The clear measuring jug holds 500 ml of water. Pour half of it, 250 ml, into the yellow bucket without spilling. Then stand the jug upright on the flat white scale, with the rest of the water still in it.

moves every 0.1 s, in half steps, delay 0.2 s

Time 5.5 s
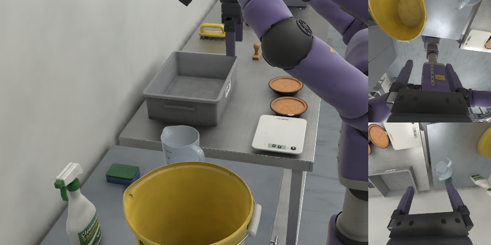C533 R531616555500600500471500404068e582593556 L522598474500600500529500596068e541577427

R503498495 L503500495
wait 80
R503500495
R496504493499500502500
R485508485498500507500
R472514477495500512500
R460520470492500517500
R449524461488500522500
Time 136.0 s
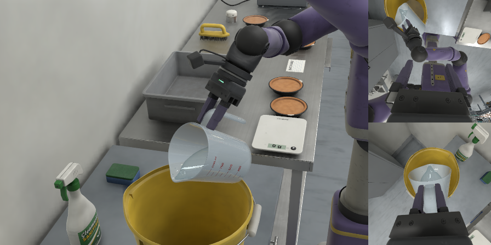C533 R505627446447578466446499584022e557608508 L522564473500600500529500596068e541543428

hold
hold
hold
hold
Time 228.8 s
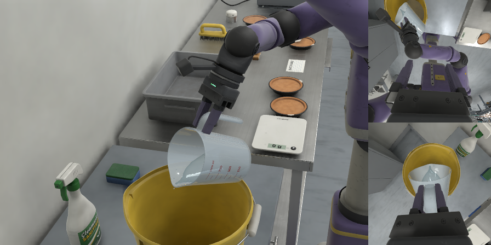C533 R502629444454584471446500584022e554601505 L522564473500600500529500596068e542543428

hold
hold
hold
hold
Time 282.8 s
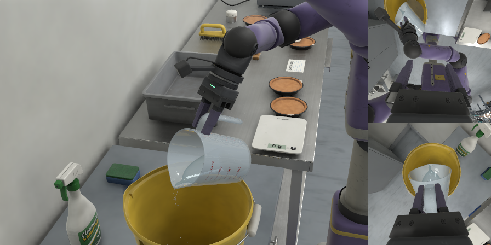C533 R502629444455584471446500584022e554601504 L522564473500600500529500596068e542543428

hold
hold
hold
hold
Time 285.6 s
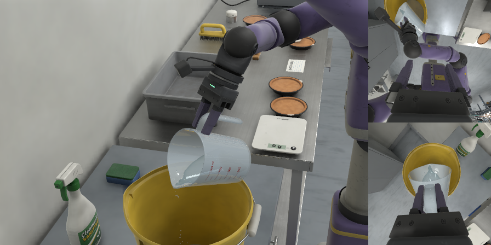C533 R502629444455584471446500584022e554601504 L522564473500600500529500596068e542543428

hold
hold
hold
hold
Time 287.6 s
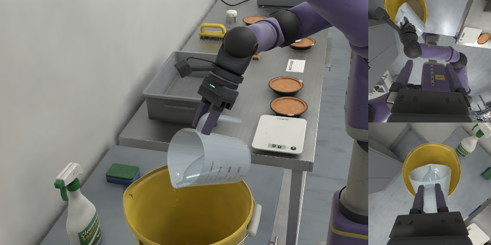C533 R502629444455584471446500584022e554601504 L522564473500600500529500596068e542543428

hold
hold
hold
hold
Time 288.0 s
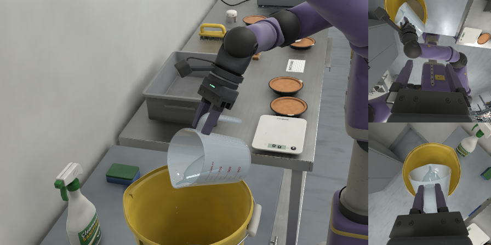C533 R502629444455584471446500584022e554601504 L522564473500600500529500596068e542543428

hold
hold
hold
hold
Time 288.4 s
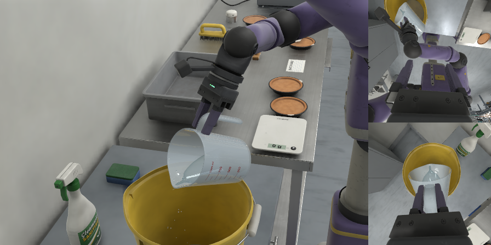C533 R502629444455584471446500584022e554601504 L522564473500600500529500596068e542543428

hold
hold
hold
hold
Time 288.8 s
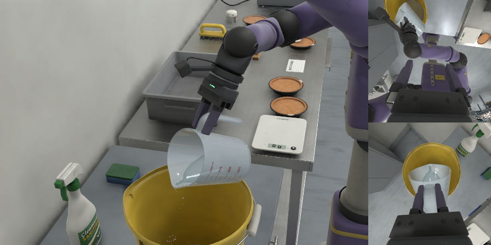C533 R502629444455584471446500584022e554601504 L522564473500600500529500596068e542543428

hold
hold
hold
hold
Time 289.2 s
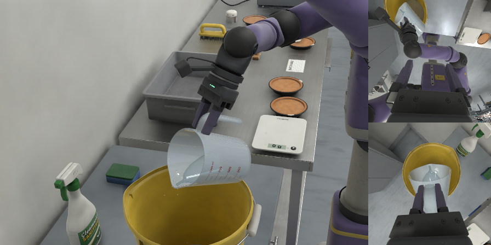C533 R502629444455584471446500584022e554601504 L522564473500600500529500596068e542543428

hold
hold
hold
hold
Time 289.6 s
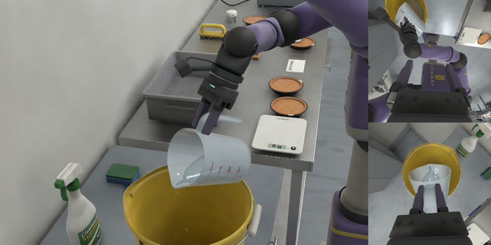C533 R502629444455584471446500584022e554601504 L522564473500600500529500596068e542543428

hold
hold
hold
hold
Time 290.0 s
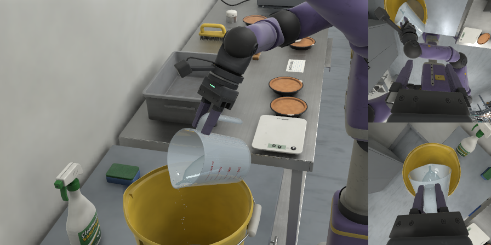C533 R502629444455584471446500584022e554601504 L522564473500600500529500596068e542543428

hold
hold
hold
hold
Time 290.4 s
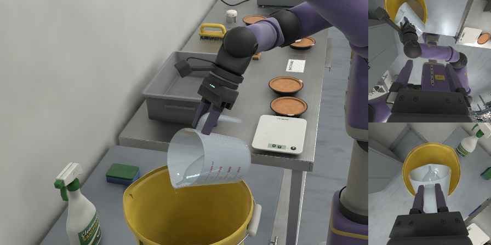C533 R502629444455584471446500584022e554601504 L522564473500600500529500596068e542543428

hold
hold
hold
hold
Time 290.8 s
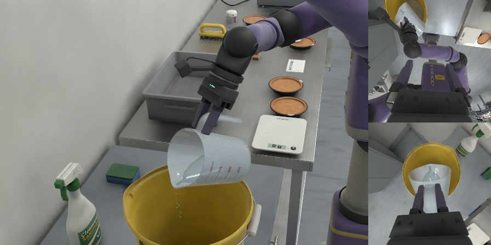C533 R502629444455584471446500584022e554601504 L522564473500600500529500596068e542543428

hold
hold
hold
hold
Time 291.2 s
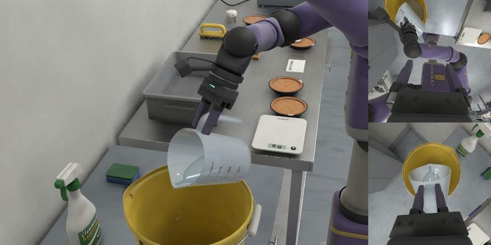C533 R502629444455584471446500584022e554601504 L522564473500600500529500596068e542543428

hold
hold
hold
hold
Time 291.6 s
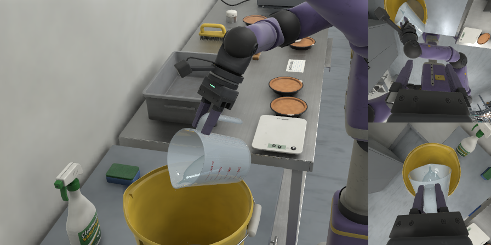C533 R502629444455584471446500584022e554601504 L522564473500600500529500596068e542543428

hold
hold
hold
hold
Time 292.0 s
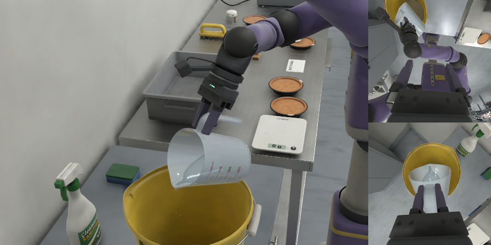C533 R502629444455584471446500584022e554601504 L522564473500600500529500596068e542543428

hold
hold
hold
hold
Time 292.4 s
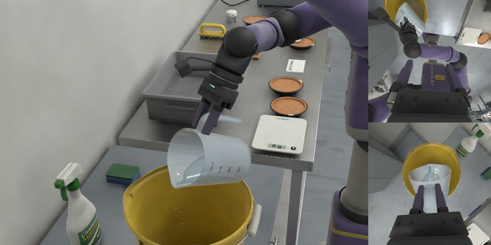C533 R502629444455584471446500584022e554601504 L522564473500600500529500596068e542543428

hold
hold
hold
hold
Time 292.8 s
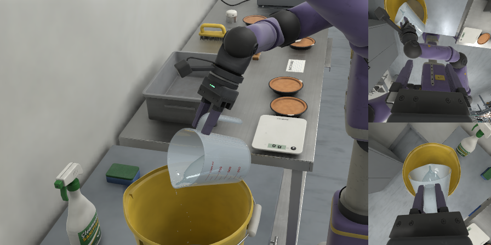C533 R502629444455584471446500584022e554601504 L522564473500600500529500596068e542543428

hold
hold
hold
hold
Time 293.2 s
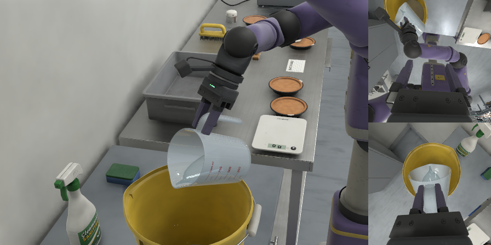C533 R502629444455584471446500584022e554601504 L522564473500600500529500596068e542543428

hold
hold
hold
hold
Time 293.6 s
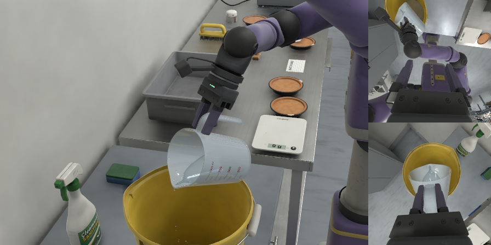C533 R502629444455584471446500584022e554601504 L522564473500600500529500596068e542543428

hold
hold
hold
hold
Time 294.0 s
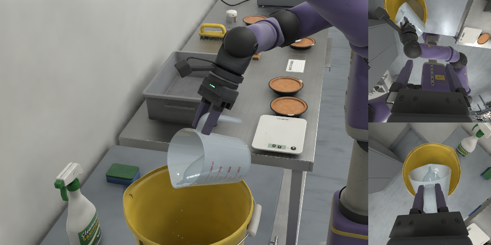C533 R502629444455584471446500584022e554601504 L522564473500600500529500596068e542543428

hold
hold
hold
hold
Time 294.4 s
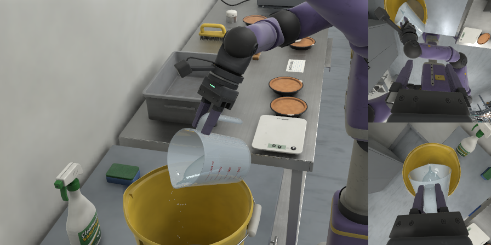C533 R502629444455584471446500584022e554601504 L522564473500600500529500596068e542543428

hold
hold
hold
hold
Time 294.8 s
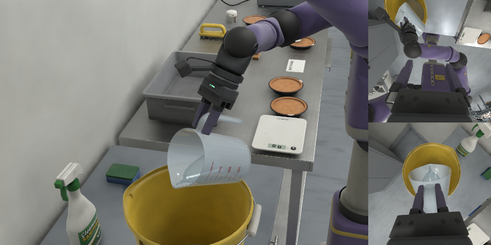C533 R502629444455584471446500584022e554601504 L522564473500600500529500596068e542543428

hold
hold
hold
hold
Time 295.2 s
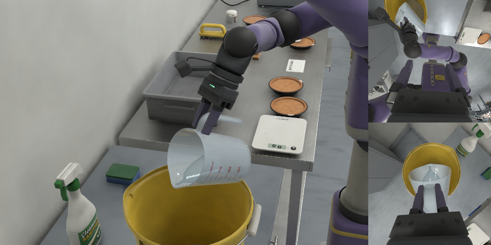C533 R502629444455584471446500584022e554601504 L522564473500600500529500596068e542543428

hold
hold
hold
hold
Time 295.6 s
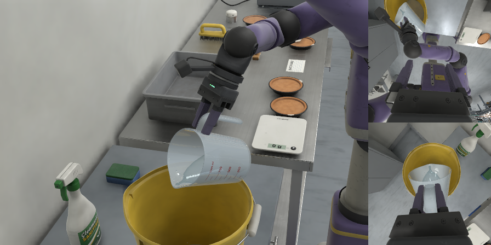C533 R502629444455584471446500584022e554601504 L522564473500600500529500596068e542543428

hold
hold
hold
hold
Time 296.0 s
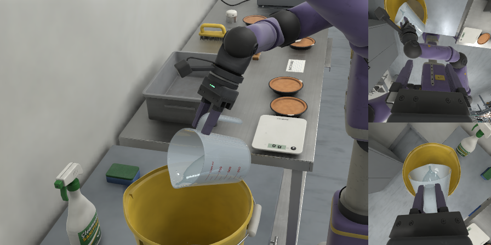C533 R502629444455584471446500584022e554601504 L522564473500600500529500596068e542543428

hold
hold
hold
hold
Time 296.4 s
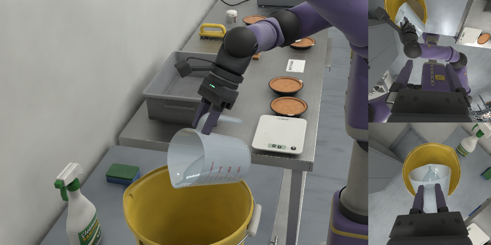C533 R502629444455584471446500584022e554601504 L522564473500600500529500596068e542543428

hold
hold
hold
hold
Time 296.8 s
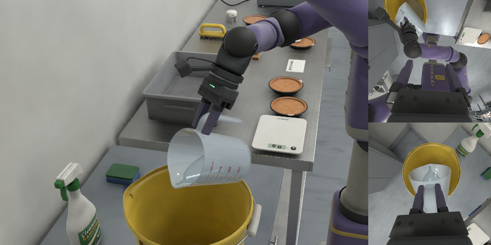C533 R502629444455584471446500584022e554601504 L522564473500600500529500596068e542543428

hold
hold
hold
hold
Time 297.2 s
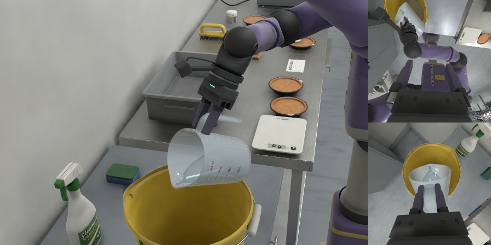C533 R502629444455584471446500584022e554601504 L522564473500600500529500596068e542543428

hold
hold
hold
hold
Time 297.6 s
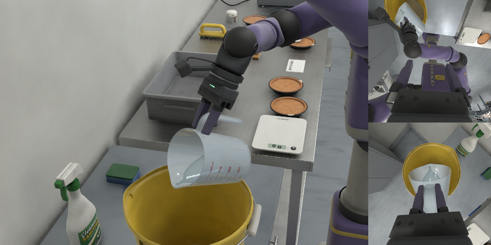C533 R502629444455584471446500584022e554601504 L522564473500600500529500596068e542543428

hold
hold
hold
hold
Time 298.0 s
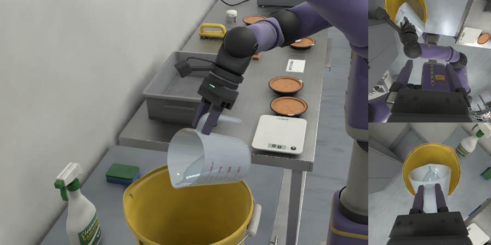C533 R502629444455584471446500584022e554601504 L522564473500600500529500596068e542543428

hold
hold
hold
hold
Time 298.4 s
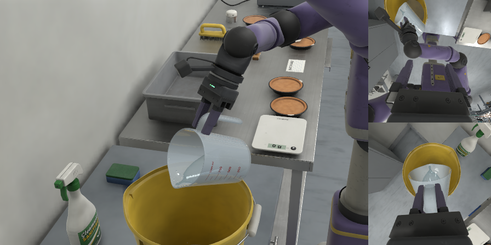C533 R502629444455584471446500584022e554601504 L522564473500600500529500596068e542543428

hold
hold
hold
hold
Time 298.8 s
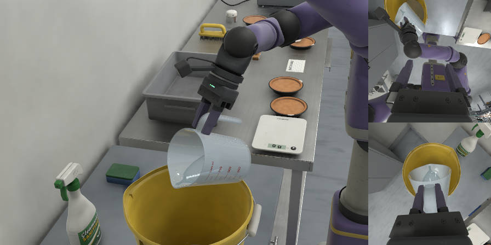C533 R502629444455584471446500584022e554601504 L522564473500600500529500596068e542543428

hold
hold
hold
hold
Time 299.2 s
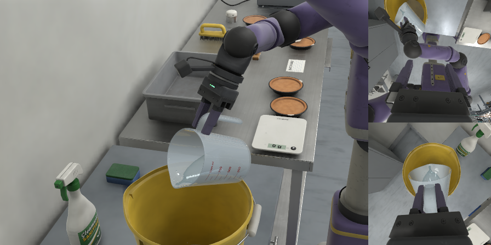C533 R502629444455584471446500584022e554601504 L522564473500600500529500596068e542543428

hold
hold
hold
hold
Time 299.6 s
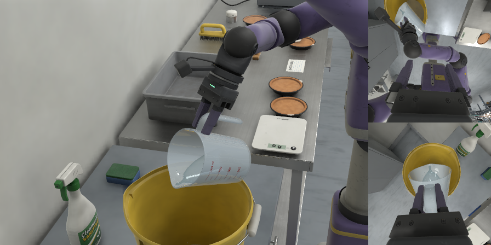C533 R502629444455584471446500584022e554601504 L522564473500600500529500596068e542543428

hold
hold
hold
hold
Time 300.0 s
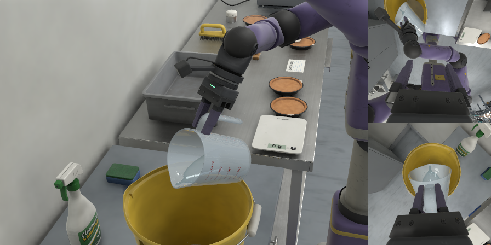C533 R502629444455584471446500584022e554601504 L522564473500600500529500596068e542543428

hold
hold
hold
hold
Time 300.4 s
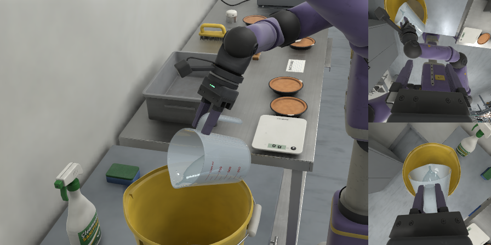C533 R502629444455584471446500584022e554601504 L522564473500600500529500596068e542543428

hold
hold
hold
hold
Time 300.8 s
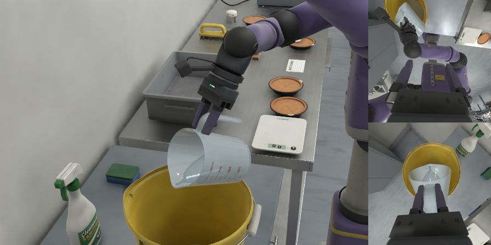C533 R502629444455584471446500584022e554601504 L522564473500600500529500596068e542543428

hold
hold
hold
hold
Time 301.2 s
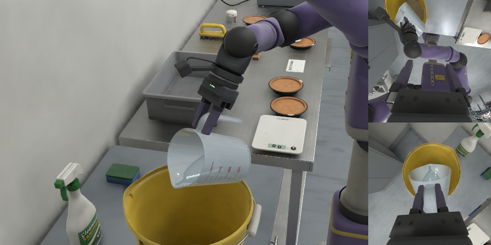C533 R502629444455584471446500584022e554601504 L522564473500600500529500596068e542543428

hold
hold
hold
hold
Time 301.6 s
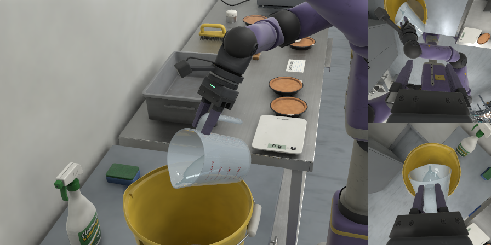C533 R502629444455584471446500584022e554601504 L522564473500600500529500596068e542543428

hold
hold
hold
hold
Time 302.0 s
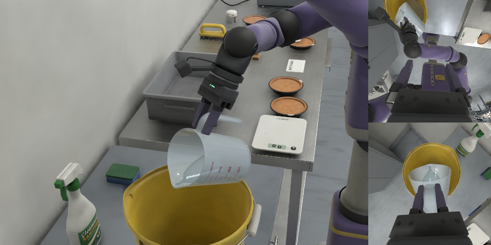C533 R502629444455584471446500584022e554601504 L522564473500600500529500596068e542543428

hold
hold
hold
hold
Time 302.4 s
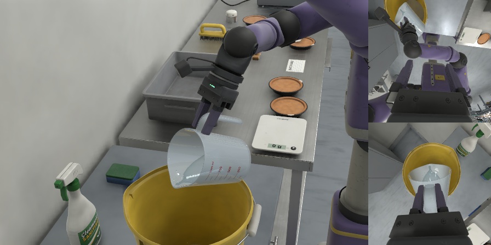C533 R502629444455584471446500584022e554601504 L522564473500600500529500596068e542543428

hold
hold
hold
hold
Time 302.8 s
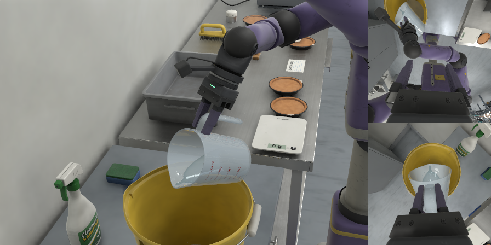C533 R502629444455584471446500584022e554601504 L522564473500600500529500596068e542543428

hold
hold
hold
hold
